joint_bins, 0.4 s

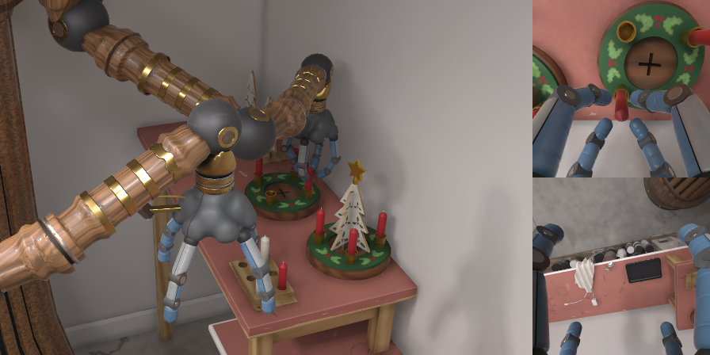R joints 23 73 -66 98 75 -115 -22, 677 -41 342, 0 0 -100, 0 100 0, 195, tips 0 -110 179, 109 0 179, 0 109 179, -109 0 179. L joints 1 71 96 105 -70 -90 -96, 417 698 122, 0 0 -100, -98 -21 0, 43, tips 0 31 179, 31 0 179, 0 -32 179, -31 0 179. Torso joints 458. Base. Camera 1312 -848 1147, -48 72 -51, 82 57 3

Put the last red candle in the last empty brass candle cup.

128 128 128 128 128 128 128 255 128 128 128 128 128 128 128 128 128 128 128 128 117 138 118 143 116 117 128 57 128 128 128 128 128 128 128 128 128 128 128 128 128 128 128 128
